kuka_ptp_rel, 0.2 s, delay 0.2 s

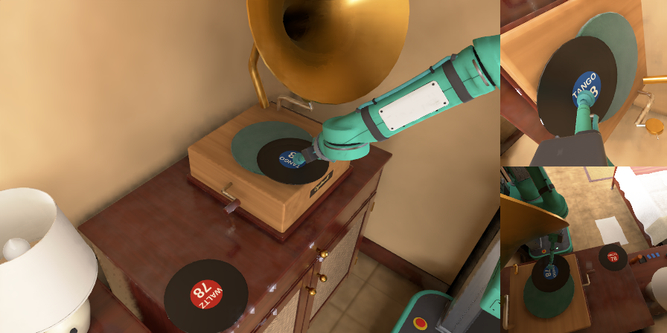R joints 68 11 31 92 -76 43 -8, 139 -634 149, -36 -56 -75, -21 -73 65, 40. Torso joints 530. Camera 842 -208 839, -57 -49 -66, -65 76 0

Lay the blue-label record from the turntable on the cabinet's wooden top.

PTP_REL {A1 1.32, A2 -4.28, A3 -1.47, A4 4.74, A5 7.97, A6 -5.62, A7 -4.09}
